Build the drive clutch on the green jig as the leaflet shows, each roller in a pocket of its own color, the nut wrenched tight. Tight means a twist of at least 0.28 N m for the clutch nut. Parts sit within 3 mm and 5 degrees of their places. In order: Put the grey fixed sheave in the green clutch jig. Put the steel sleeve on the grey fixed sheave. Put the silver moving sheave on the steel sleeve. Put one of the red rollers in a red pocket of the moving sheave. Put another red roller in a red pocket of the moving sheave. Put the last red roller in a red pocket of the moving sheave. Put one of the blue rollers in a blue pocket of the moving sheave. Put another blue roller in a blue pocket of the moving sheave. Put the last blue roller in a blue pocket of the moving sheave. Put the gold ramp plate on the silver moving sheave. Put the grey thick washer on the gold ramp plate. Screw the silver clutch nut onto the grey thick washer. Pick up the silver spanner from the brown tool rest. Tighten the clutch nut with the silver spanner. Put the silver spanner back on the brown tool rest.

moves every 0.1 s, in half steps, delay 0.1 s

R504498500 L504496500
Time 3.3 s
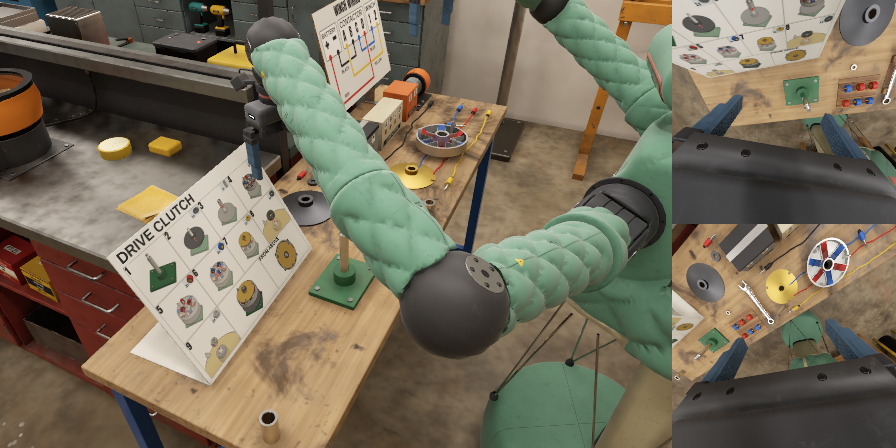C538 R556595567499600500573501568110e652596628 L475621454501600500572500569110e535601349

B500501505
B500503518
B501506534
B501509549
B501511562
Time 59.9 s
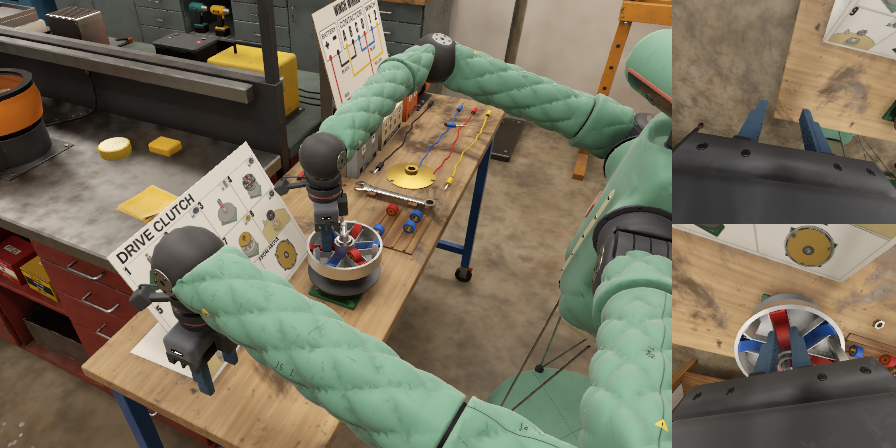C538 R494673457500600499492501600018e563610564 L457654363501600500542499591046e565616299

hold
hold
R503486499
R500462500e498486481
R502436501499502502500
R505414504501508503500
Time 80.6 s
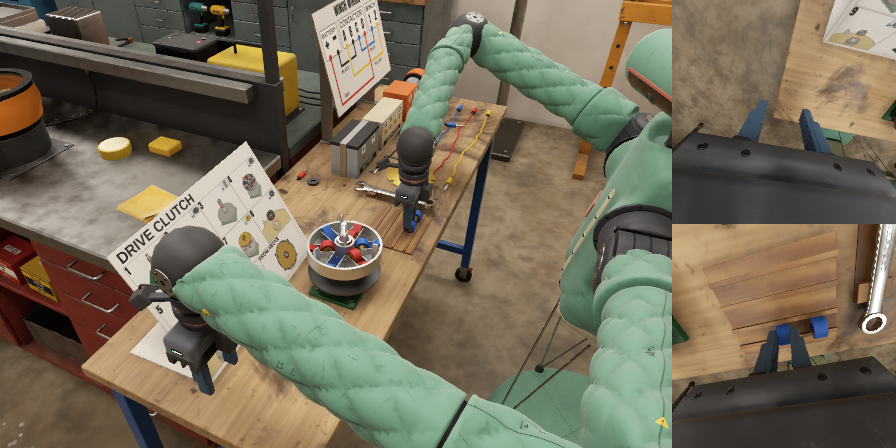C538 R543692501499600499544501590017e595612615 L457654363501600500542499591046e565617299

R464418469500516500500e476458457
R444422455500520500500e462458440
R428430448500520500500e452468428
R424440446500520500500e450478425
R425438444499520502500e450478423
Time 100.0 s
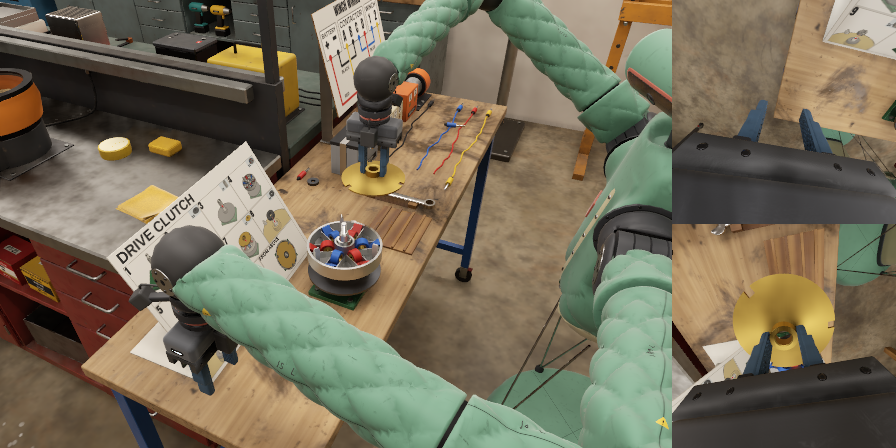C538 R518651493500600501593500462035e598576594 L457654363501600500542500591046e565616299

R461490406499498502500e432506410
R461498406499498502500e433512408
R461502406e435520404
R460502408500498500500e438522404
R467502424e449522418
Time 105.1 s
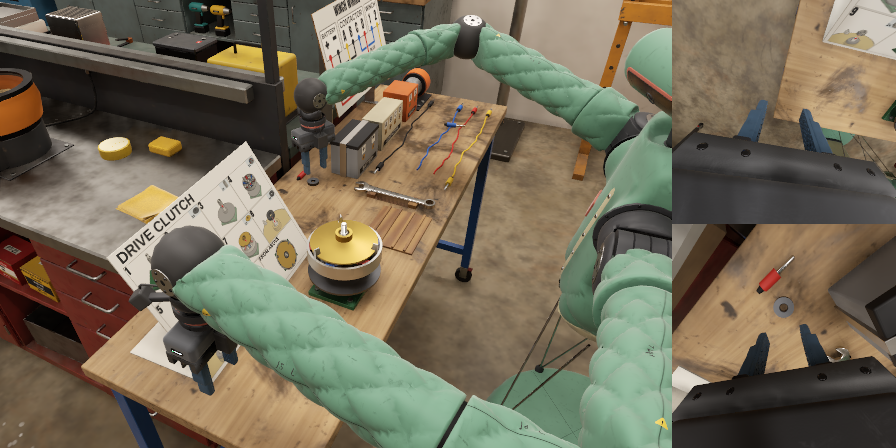C538 R483687557499600500580501561043e595616617 L457654363501600500542499591046e565617299

R501500512500498500500
hold
R502496501
R502500501
R500522500
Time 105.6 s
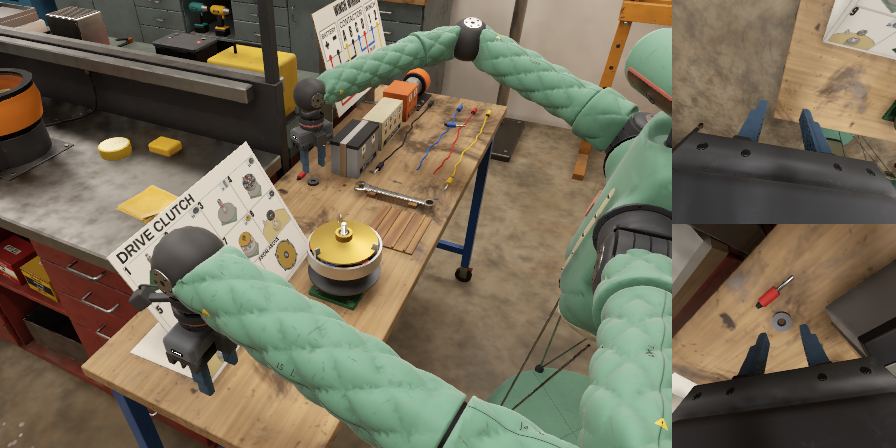C538 R482688561499600500578501563043e596617618 L457654363501600500542499591046e565617299

R498544499
R496552498
R498544499
R501526498
hold
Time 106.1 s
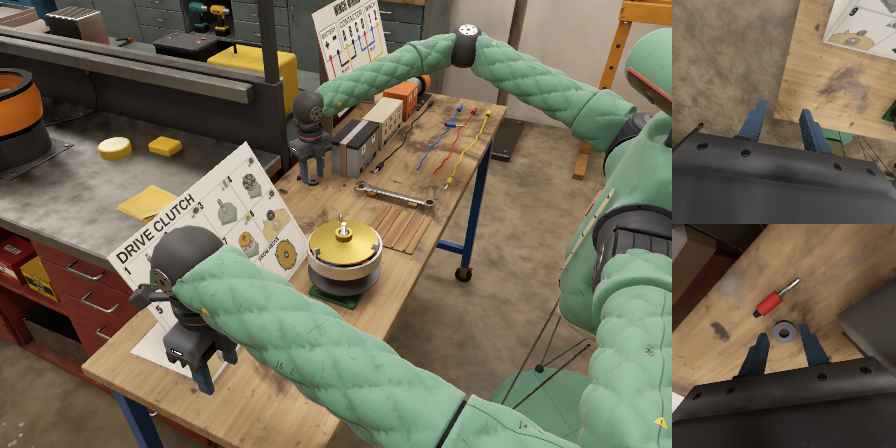C538 R481698560499600500578501563043e594622617 L457654363501600500542499591046e565617299

hold
R504496502500500500460
R504498502500500500460
R502498501500500500462
hold
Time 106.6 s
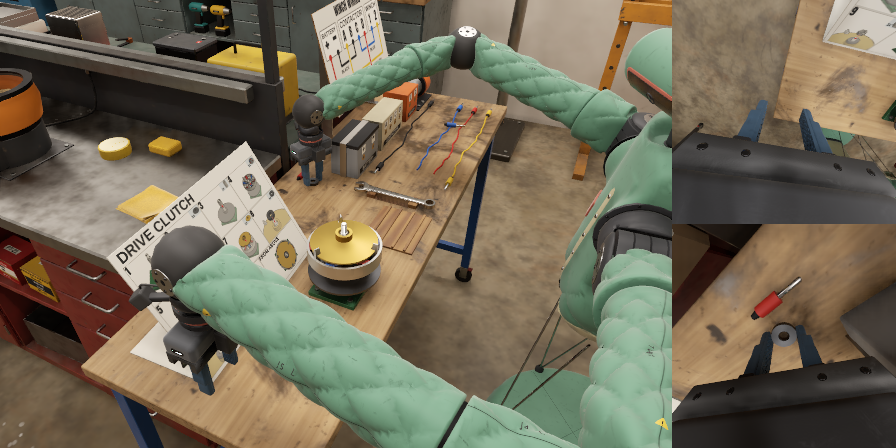C538 R481699560499600500578501563033e593623617 L457654363501600500542499591046e565617299

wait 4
R503498499
hold
hold
hold
R503474493e489490486
R507452481
R513438451
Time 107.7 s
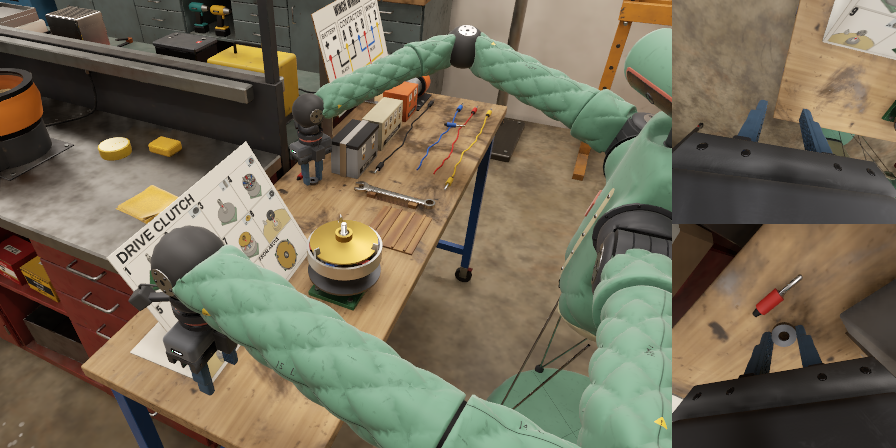C538 R481697559499600500578501563033e593622617 L457654363501600500542500591046e565617299

R519442423
R522444404
R523448400e468472456
R523448396e466468450
R522448398
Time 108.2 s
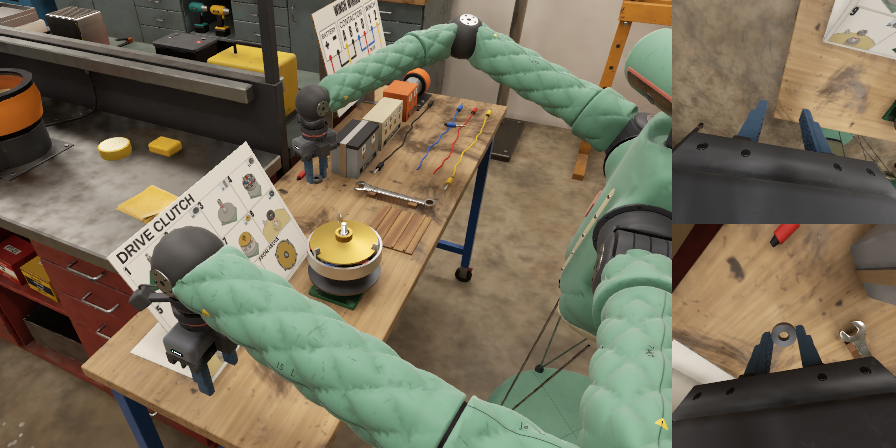C538 R485683538499600500578501563033e590613611 L457654363501600500542499591046e565617299

R525448397
R527448402
R527448402
R526450404e469472441
R526450399e467470435
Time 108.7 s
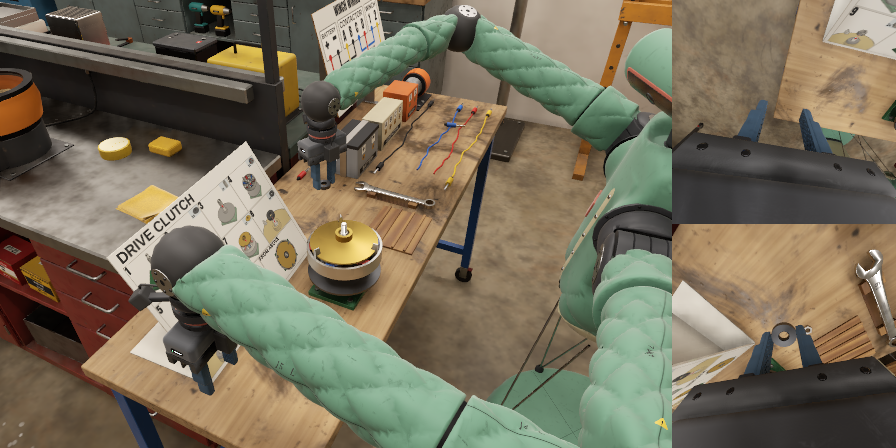C538 R491670511499600500578501563033e585604600 L457654363501600500542500591046e565617299

R523448400e468474433
R522446399e465476430
R521450401e466478428
R521450397e467478424
R522458398e467484422
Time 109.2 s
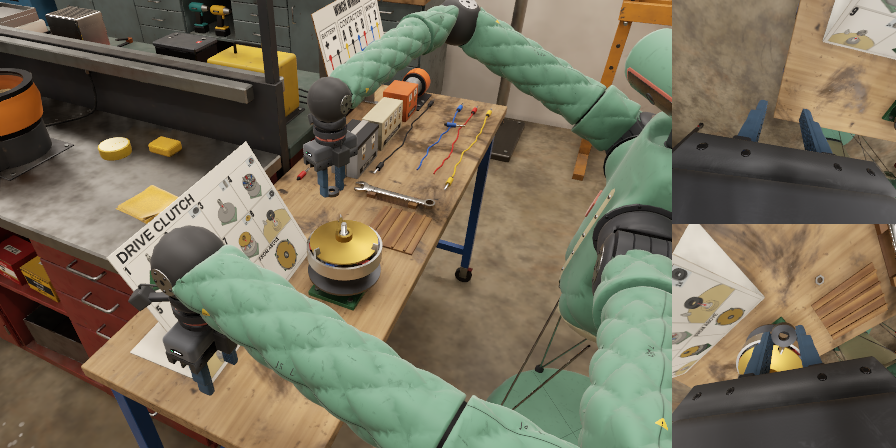C538 R497658485499600500578501563033e579594584 L457654363501600500542500591046e565616299

R525472397e467490422
R523486400e467496422
R521502419e469504434
R515508441
R509506471
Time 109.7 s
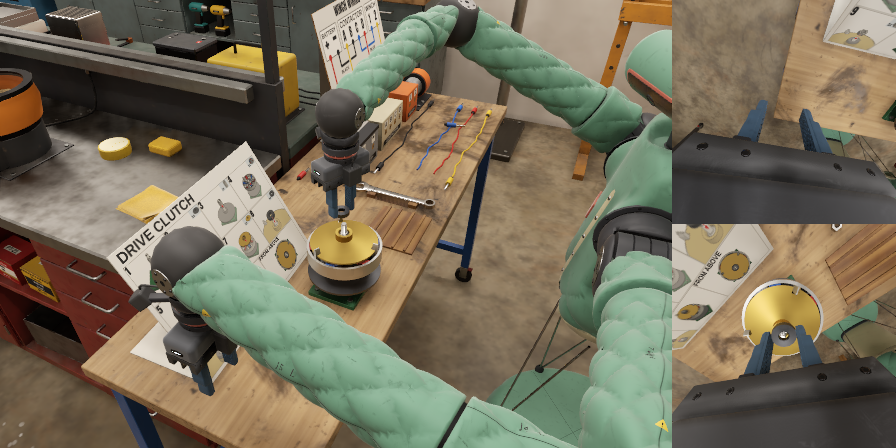C538 R502654460499600500578501563033e573589567 L457654363501600500542499591046e565616300

R506500492
hold
hold
hold
hold
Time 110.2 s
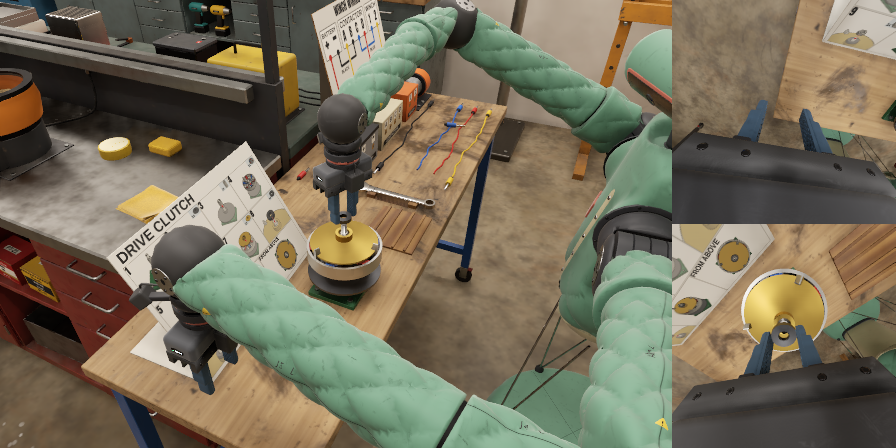C538 R502655458499600500578501563033e572590565 L457654363501600500542500591046e565616300

R504504497
R504510497
R505520498
R504526502
R504530502
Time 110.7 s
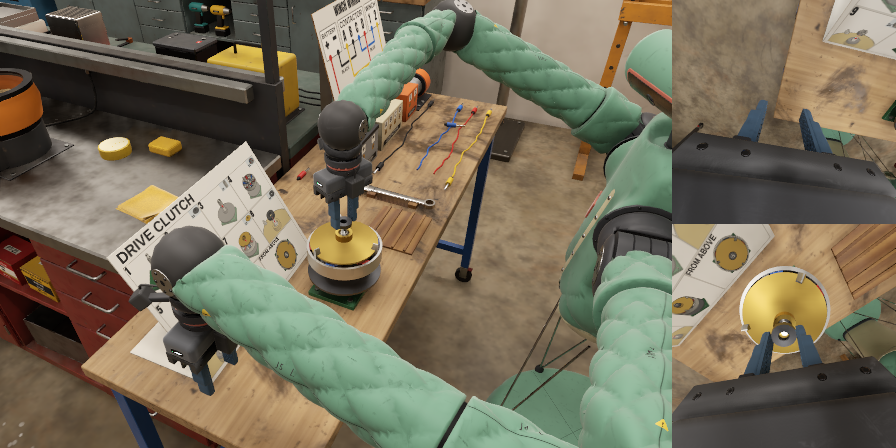C538 R503658457499600500578501563033e571591564 L457654363501600500542499591046e565616299

R502530501
R502516501
R504504502
hold
hold
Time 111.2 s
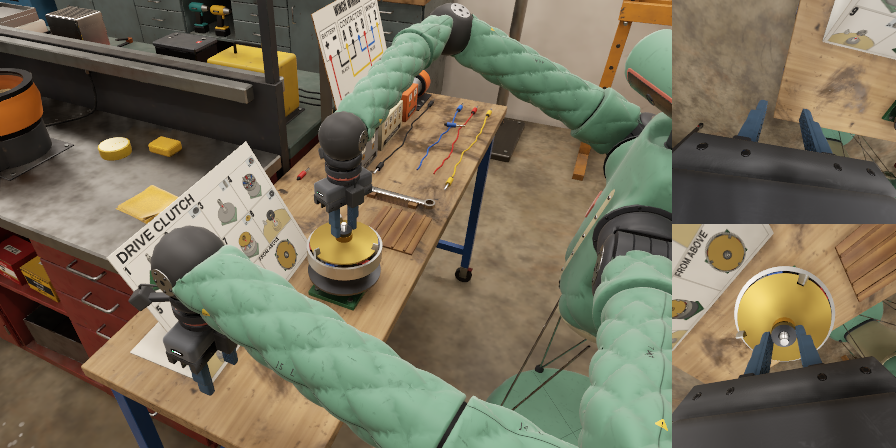C538 R502663458499600500578501563033e570593565 L457654363501600500542499591046e565616299

R504500502500500500514
R504500502500500500511
hold
hold
R503492499
R504472500500498500500
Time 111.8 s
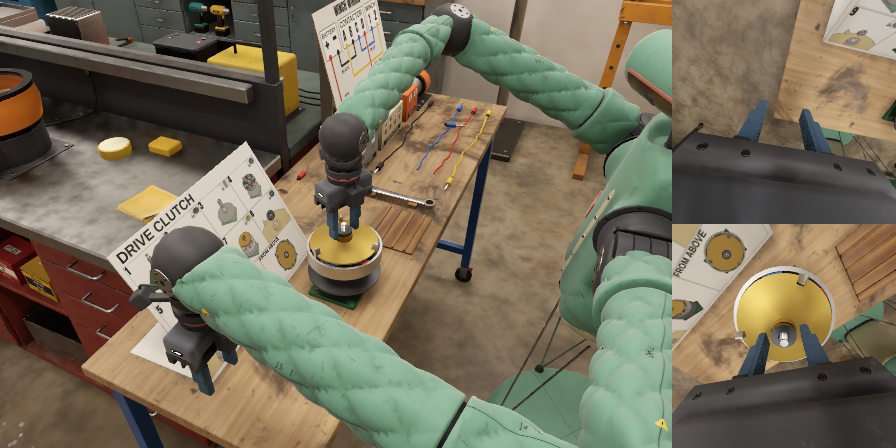C538 R502664458499600500578501563044e570594565 L457654363501600500542499591046e565616299

R505450504500496500490
R506446525500484500500e508490506
R507458550500472500500
R511488579500466500500
R514512600500464500500
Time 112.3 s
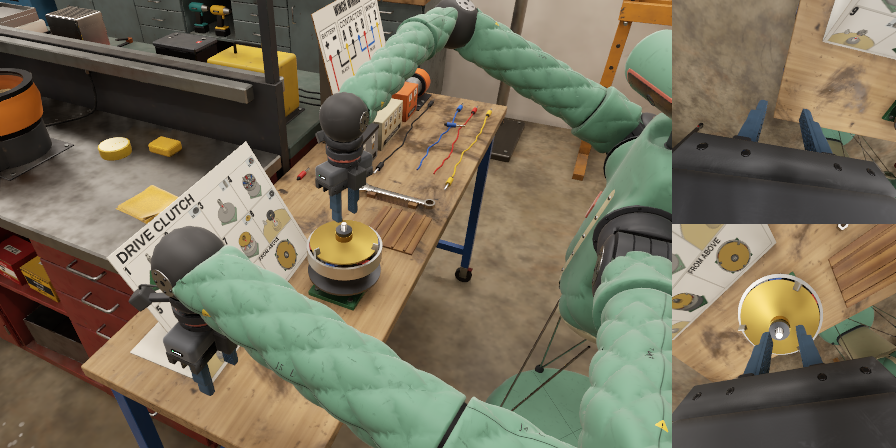C538 R503655462499600500570501571034e573591569 L457654363501600500542499591046e565616300

R517526603500462500500
R517528603500462500500e522538575
R515538594500464500500
R516548587502464501500
R512566581503462499500
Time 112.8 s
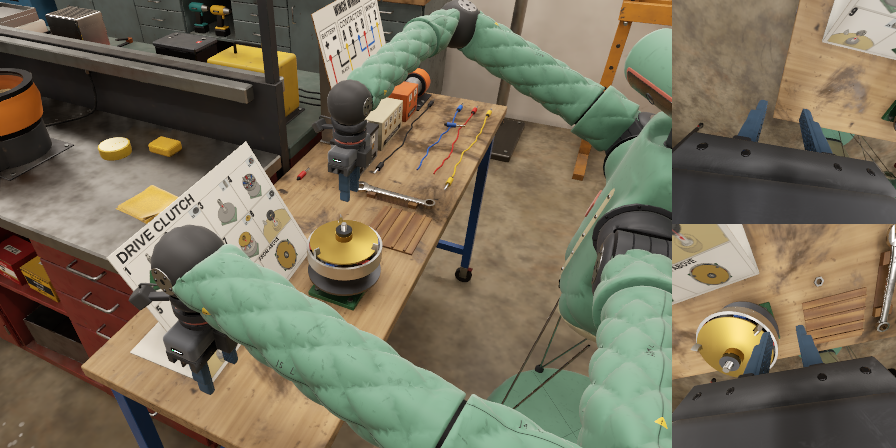C538 R506661488499600499543502590034e581599591 L457653363501600500542500591046e565616299

R509572573500462500500
R508582566500464500500e508562544
R509584560500466500500e507558537
R508570544500472500500e502548523
R508552530500478500500
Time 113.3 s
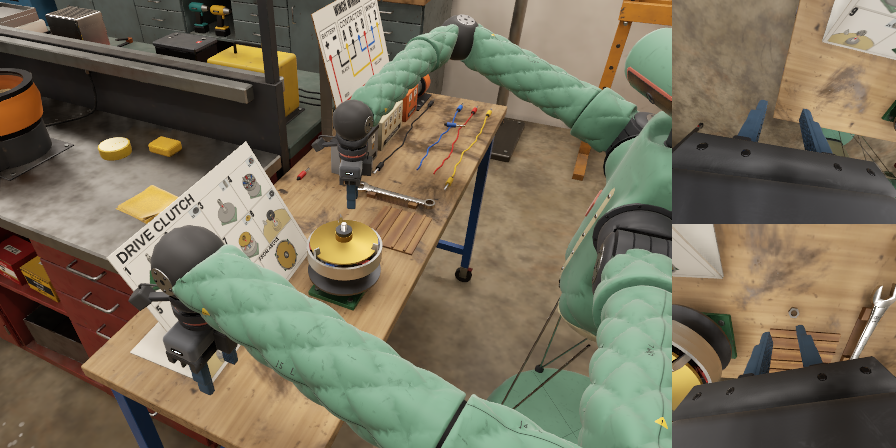C538 R508681506499600499512501599034e586613606 L457654363501600500542500591046e565616299

R506524516500488500500
hold
hold
hold
hold
R502512501
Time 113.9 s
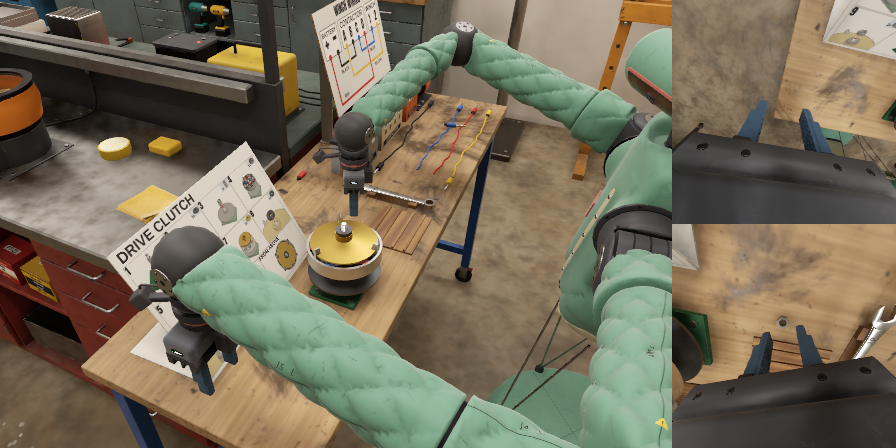C538 R509688510500600499501501600034e587618610 L457654363501600500542499591046e565617299

R500528500502498501500
R501540498
R500542496500498500500
R501538498
R502528501
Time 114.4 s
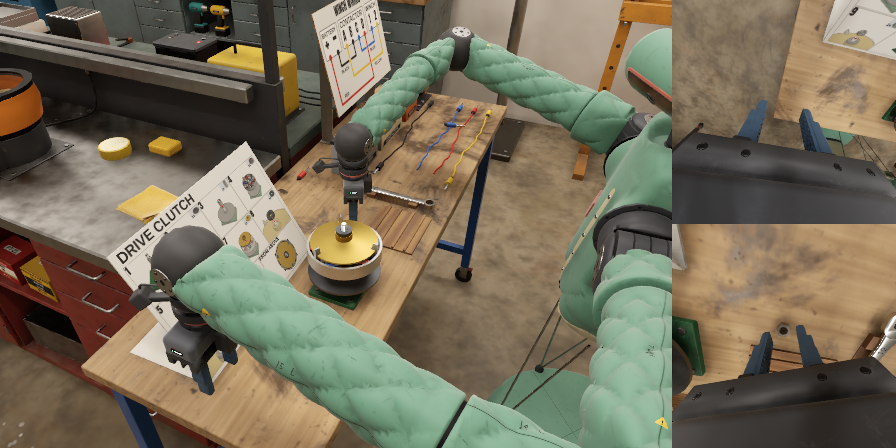C538 R509696510500600499500501600034e586622609 L457654363501600500542499591046e565617299

R504514502
hold
R502498501
R502498501500498500466
hold
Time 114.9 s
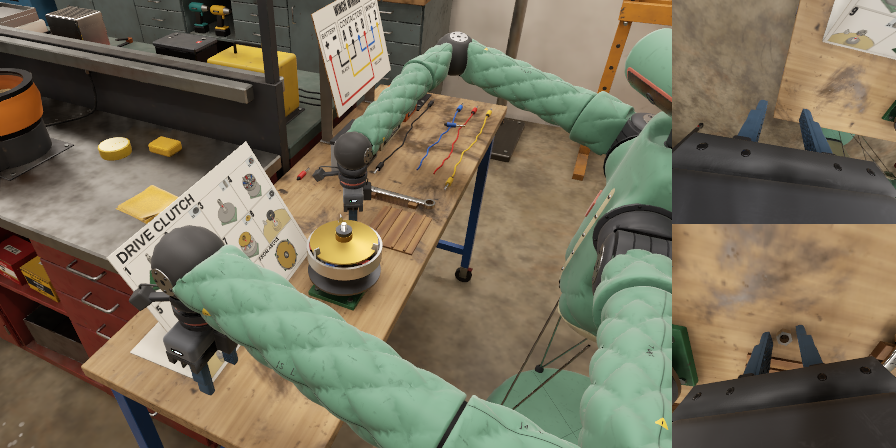C538 R509700510500600499500501600034e585624609 L457654363501600500542499591046e565617299

hold
hold
hold
hold
R502472501499498502500
R504446497499494502500e498478490
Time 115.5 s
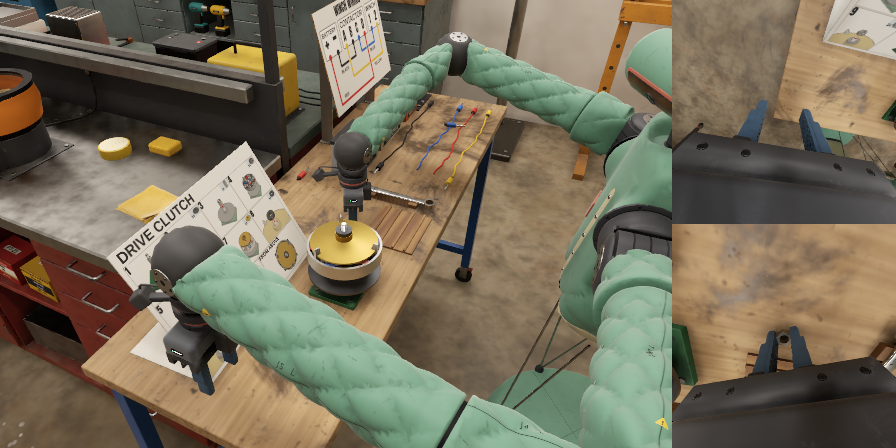C538 R509700510500600499499501600018e585624609 L457654363501600500542499591046e565617299

R503422488500482500500e495466482
R503414475500470500500
R497414456500464500500
R493418441500462500500
R493428428500462500500
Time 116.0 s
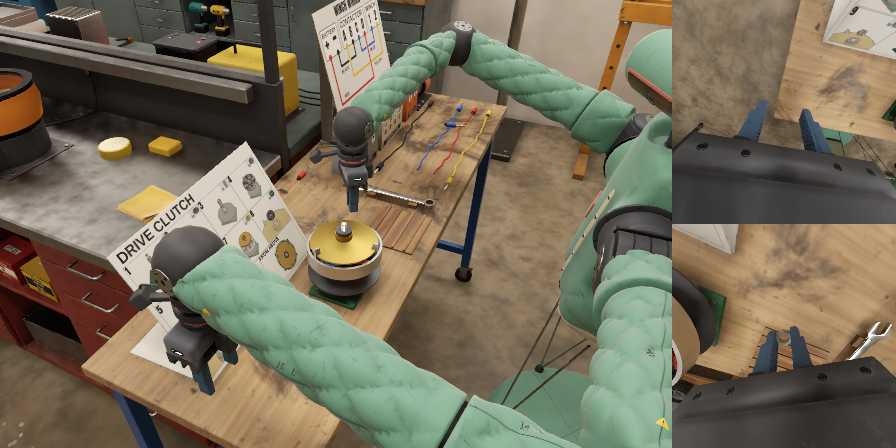C538 R508680503500600499477501597018e585616606 L457653363501600500542500591046e565617299

R492432419500462500500e456476430
R491434416500464500500
R491432413500464500500
R491434413500462500500
R491434412499462502500
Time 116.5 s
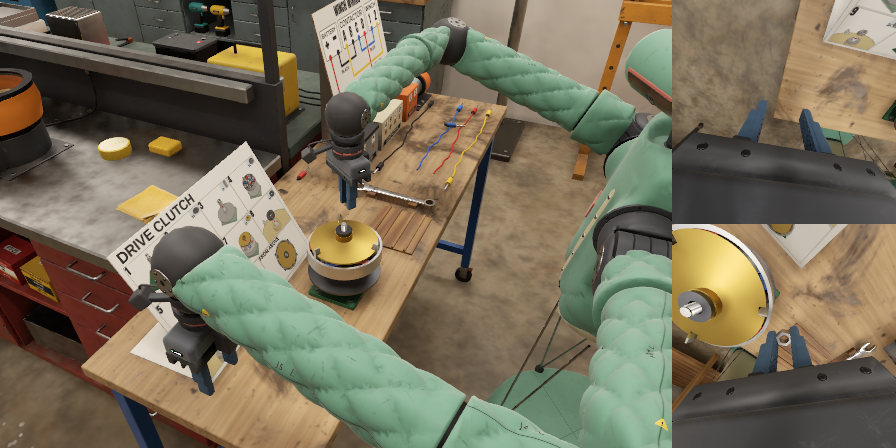C538 R505663482501600499446501584018e576609590 L457654363501600500542499591046e565617299

R492448414499464502500e460488417
R493466417499466502500e464494418
R495490427500470500500
R499508446500478500500
R500510471
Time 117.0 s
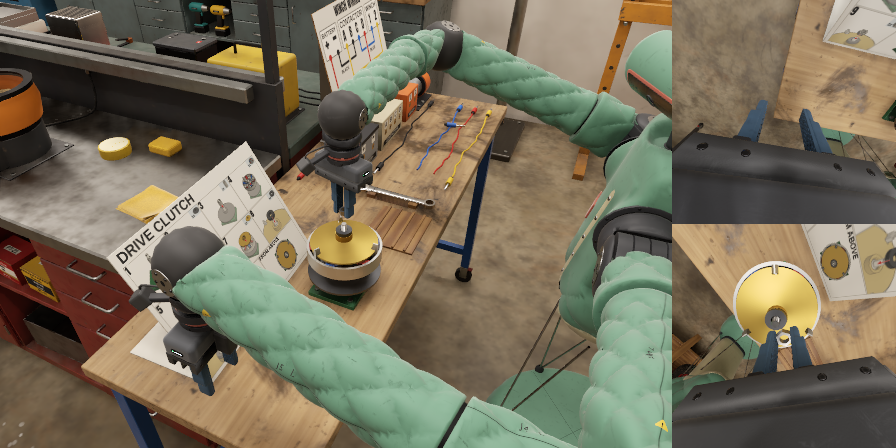C538 R503655461501600499423501564018e568605571 L457654363501600500542499591046e565617300

hold
hold
R504496500
hold
hold
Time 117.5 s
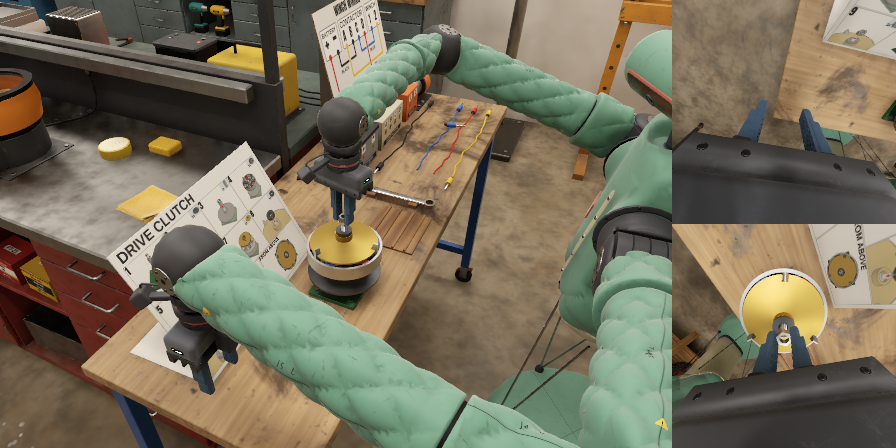C538 R503656458501600499422501562018e566607568 L457653363501600500542500591046e565616300

hold
hold
hold
R504500500
R504506500
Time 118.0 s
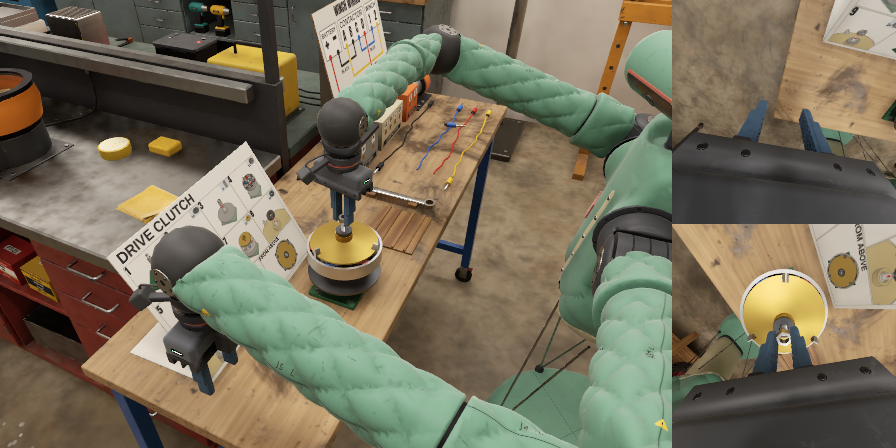C538 R503656458501600499422501562018e566607568 L457654363501600500542500591046e565616299

R502512501
R502514501
R502514501
R504512502
R502506501
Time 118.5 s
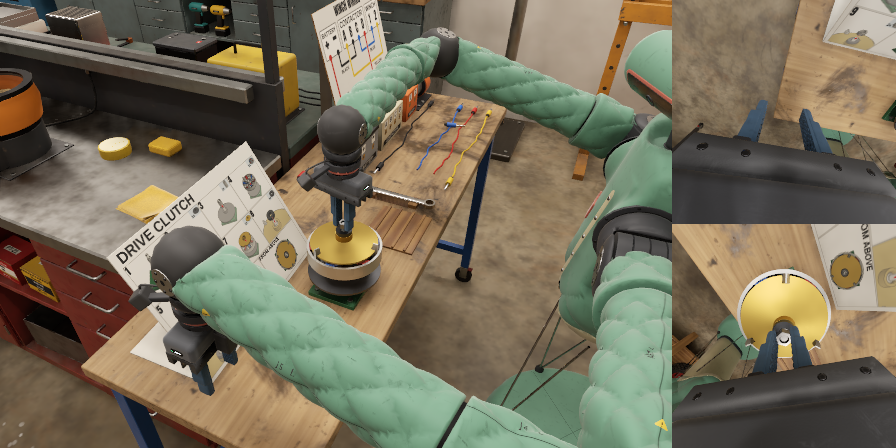C538 R503660458501600499422501562018e565608568 L457654363501600500542499591046e565616300

hold
hold
R502504501499542502500
R503504504499586502500e502480487
R503504504500606500500e504470487
